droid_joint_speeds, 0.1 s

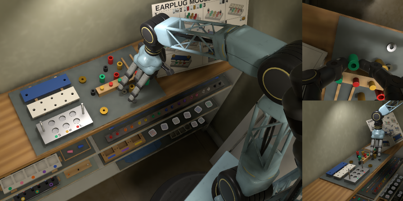R joints 27 10 18 116 -4 55 -92, 576 -93 57, 0 0 -100, 8 100 0, 16, tips 0 -19 176, 30 110 169, 0 20 178, -30 110 169. Torso joints 260. Camera 187 508 1108, 25 -44 -86, -74 -66 12

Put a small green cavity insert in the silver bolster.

[-0.04, -0.08, 0.02, -0.12, 0.03, 0.19, 0.08, 0.99, 0.000, 0.000, 0.000, 0.000, 0.000, 0.000, 0.000, 0.000, 0.000, 0.000, 0.011, -0.003, 0.000]
